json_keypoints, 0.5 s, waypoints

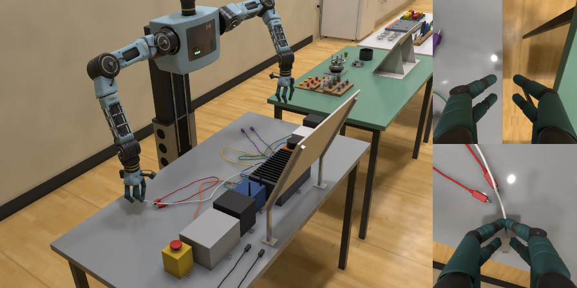R 206 -566 55, 0 0 -100, 42 -91 0, 0, tips 19 -4 131, 19 5 131, -19 15 131, -19 -13 131. L 299 417 122, 0 0 -100, -1 100 0, 25, tips 19 21 131, 19 -21 131, -19 -21 131, -19 21 131. Base. Camera 1325 -1434 1051, -55 68 -49, 79 61 -6
{"right": {"points": [205.7, -565.6, 174.6, 201.5, -556.5, 54.6, 210.0, -574.6, 54.7], "thumb": [19.0, -4.2, 131.1], "index": [18.6, 5.5, 131.4], "middle": [-18.6, 14.5, 130.7], "ring": [-18.6, -12.6, 130.5]}, "left": {"points": [298.7, 416.8, 241.7, 298.5, 439.5, 121.8, 298.8, 394.3, 121.7], "thumb": [18.7, 20.6, 131.1], "index": [18.6, -20.8, 131.0], "middle": [-18.6, -20.8, 130.9], "ring": [-18.6, 21.0, 131.3]}, "base": [0.0, 0.0, 0.000]}

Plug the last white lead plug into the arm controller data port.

{"right": {"points": [254.3, -476.8, 284.8, 244.0, -474.8, 164.8, 263.5, -479.0, 164.8], "thumb": [18.8, 27.0, 108.2], "index": [18.6, -37.3, 92.7], "middle": [-18.6, -27.8, 98.8], "ring": [-18.6, 29.1, 98.2]}, "left": {"points": [298.2, 417.6, 241.6, 298.1, 440.1, 121.6, 298.4, 394.9, 121.6], "thumb": [18.9, 20.8, 131.1], "index": [18.6, -21.4, 131.0], "middle": [-18.6, -20.9, 130.9], "ring": [-18.6, 21.3, 131.2]}, "base": [-0.1, 0.0, 0.000]}
